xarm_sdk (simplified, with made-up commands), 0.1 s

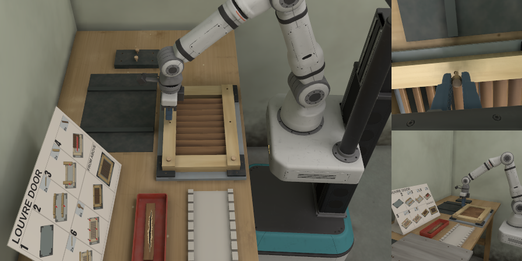R 515 110 72, 6 0 -100, 5 -100 0, 13. Base. Camera 374 1135 1175, 3 -66 -75, -100 -5 0
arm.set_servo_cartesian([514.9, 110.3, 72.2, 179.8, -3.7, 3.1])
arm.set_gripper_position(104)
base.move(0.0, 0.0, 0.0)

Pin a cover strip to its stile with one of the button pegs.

arm.set_servo_cartesian([512.4, 111.5, 71.0, 179.8, -3.7, 3.1])
arm.set_gripper_position(0)
base.move(0.2, 0.0, 0.0)
